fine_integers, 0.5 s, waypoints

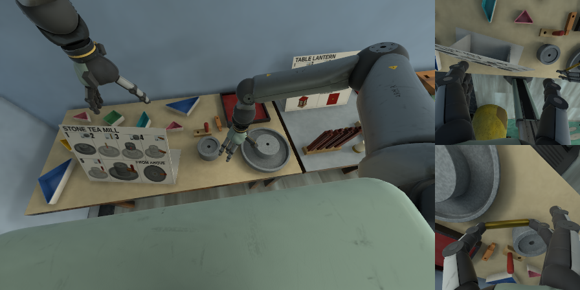R 444 -141 916, 1 2 -100, -62 78 1, 74, tips 0 -47 145, 23 79 145, 0 44 146, -23 80 145. L 505 241 1191, 0 0 -100, 0 -100 0, 126, tips 0 76 145, 23 -74 147, 0 -74 147, -23 -74 147. Base. Camera 120 -9 1546, 47 -7 -88, -14 -99 0
44352,-14120,91599,-10324,29548,255,7392,0,-4712,14471,2303,7901,14477,0,4450,14636,-2303,7986,14459,50529,24132,119058,31411,2,-45,12610,0,7575,14485,2303,-7409,14653,0,-7409,14653,-2303,-7409,14653,0,0,0

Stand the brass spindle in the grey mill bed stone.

45701,-30184,91500,-4827,30944,187,5915,0,-2919,14283,2303,7865,14493,0,1728,14214,-2303,7951,14476,50515,24062,119070,31416,2,-44,12610,0,7576,14485,2303,-7409,14653,0,-7409,14653,-2303,-7409,14653,-1,-12,1
